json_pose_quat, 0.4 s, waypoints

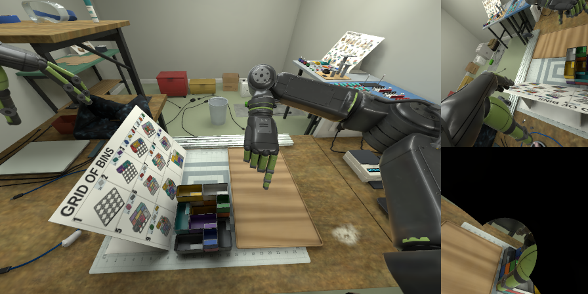R 345 -123 226, -16 0 -99, -98 10 16, 70, tips 15 -12 123, 15 103 125, 6 43 74, -10 40 66, -21 39 59. L 397 337 387, 0 0 -100, -69 72 0, 96, tips 15 12 123, 21 -106 124, 4 -106 125, -13 -107 122, -28 -104 102. Base. Camera 106 -2 542, 72 -3 -69, -4 -100 0
{"right": {"position": [0.345, -0.123, 0.226], "rotation": [0.059, 0.667, -0.741, -0.054], "gripper": 0.070, "thumb": [0.015, -0.012, 0.123], "index": [0.015, 0.103, 0.125], "middle": [0.006, 0.043, 0.074], "ring": [-0.010, 0.040, 0.066], "little": [-0.021, 0.039, 0.059]}, "left": {"position": [0.397, 0.337, 0.387], "rotation": [0.001, 0.374, -0.927, 0.000], "gripper": 0.096, "thumb": [0.015, 0.012, 0.123], "index": [0.021, -0.106, 0.124], "middle": [0.004, -0.106, 0.125], "ring": [-0.013, -0.107, 0.122], "little": [-0.028, -0.104, 0.102]}, "base": [0.000, 0.000, 0.000]}

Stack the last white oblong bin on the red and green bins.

{"done": true}
